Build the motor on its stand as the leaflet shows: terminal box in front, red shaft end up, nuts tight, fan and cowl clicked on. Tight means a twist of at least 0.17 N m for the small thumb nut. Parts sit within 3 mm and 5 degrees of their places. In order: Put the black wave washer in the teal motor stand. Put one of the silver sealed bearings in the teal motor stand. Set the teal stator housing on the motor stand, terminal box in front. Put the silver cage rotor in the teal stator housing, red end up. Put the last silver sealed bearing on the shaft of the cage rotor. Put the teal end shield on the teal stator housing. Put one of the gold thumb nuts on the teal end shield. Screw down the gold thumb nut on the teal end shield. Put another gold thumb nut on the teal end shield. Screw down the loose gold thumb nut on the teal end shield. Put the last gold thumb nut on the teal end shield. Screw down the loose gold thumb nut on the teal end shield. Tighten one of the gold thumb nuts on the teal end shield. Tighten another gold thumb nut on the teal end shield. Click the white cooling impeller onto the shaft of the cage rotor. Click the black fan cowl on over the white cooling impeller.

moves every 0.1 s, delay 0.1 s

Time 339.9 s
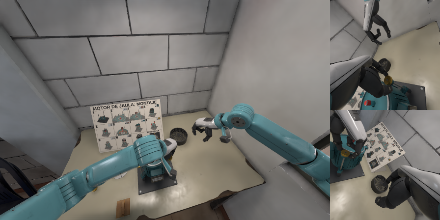C539 R542612336500600500431500573023t515520624i515573626m506543574e613579272 L504620313499600500448500415016t513474624i517431625m507456570e426599275

Lt502488498i500512498
Lt499490498i502511498
Lt498491498
Lt498491498i503510498
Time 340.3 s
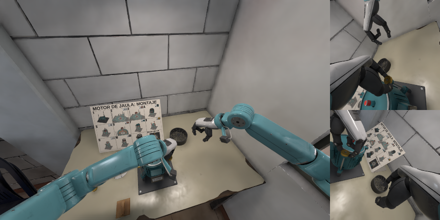C539 R542612336500600500431500573023t515520624i515573626m506543574e613579272 L504620313500600500448500415009t514470624i515435625m507456570e426599275

Lt497491498i504511497
Lt497490498i505511497
Lt497489498i505512497
Lt497488498i503512497
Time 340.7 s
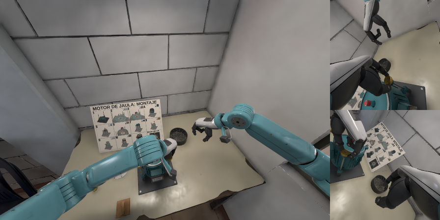C539 R542612336500600500431500573023t515520624i515573626m506543574e613579272 L504620313500600500448500414008t509469624i521436626m507456570e426599275

Lt498488498i502513497
Lt500488499
Lt497499501i503503500
Lt495501500i504500500
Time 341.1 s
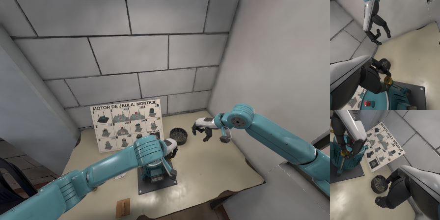C539 R542612336500600500431500573023t515520624i515573626m506543574e613579272 L505620313500600500448500415002t504464624i527440626m507456570e426599275

Lt494503500i504499500
Lt496505499i501497499
L499501501t502508499i495494499
Lt508510499i489492500
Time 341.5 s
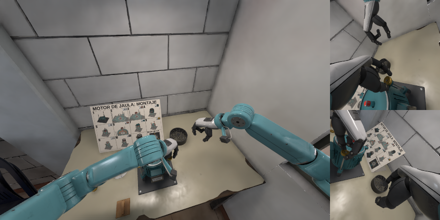C539 R542612336500600500431500573023t515520624i515573626m506543574e613579272 L505620313500600500448500415003t503465624i530438625m507456570e426599275

Lt511510500i486494500
Lt509503500i490499500
Lt505496499i495506499
Lt502490498i499511498
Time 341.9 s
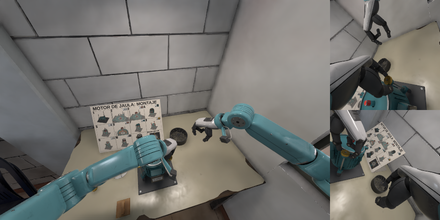C539 R542612336500600500431500573023t515520624i515573626m506543574e613579272 L504620313500600500448500415015t514474624i516432625m507456570e426599275

Lt502488498i501512498
Lt499491498
Lt498491498i503510498
Lt497491498i504510497
Lt496490498i504511497
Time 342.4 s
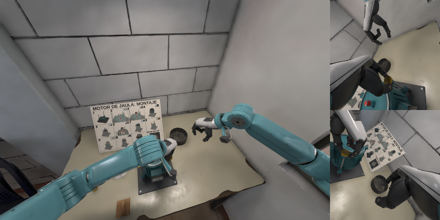C539 R542612336500600500431500573023t515520624i515573626m506543574e613579272 L505620313500600500448500415009t514470623i516435625m507456570e426599275

Lt496489498i505511497
Lt496488498i504512497
Lt498488498i504513497
Lt499488499
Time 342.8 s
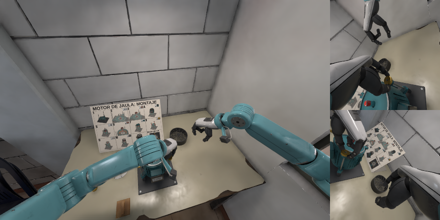C539 R542612336500600500431500573023t515520624i515573626m506543574e613579272 L505620313500600500448500414006t507467623i523436625m507456570e426599275

Li500512497
Lt496500500i503502500
Lt494502500i504499500
Lt494504500i502498500
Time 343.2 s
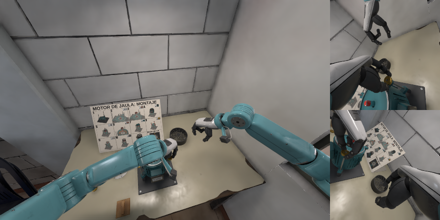C539 R542612336500600500431500573023t515520624i515573626m506543574e613579272 L505620313500600500448500414002t504465624i529440626m507456570e426599275

Lt499507500i497495500
Lt506510499i491492500
Lt511510499i487493500
Lt510506499i488497499
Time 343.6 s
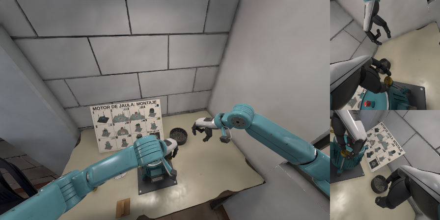C539 R542612336500600500431500573023t515520624i515573626m506543574e613579272 L505620313500600500448500414008t505468624i527435626m507456570e426599275

Lt507499499i493503499
Lt503492499i498509499
Lt502488498i501512498
Lt499490498
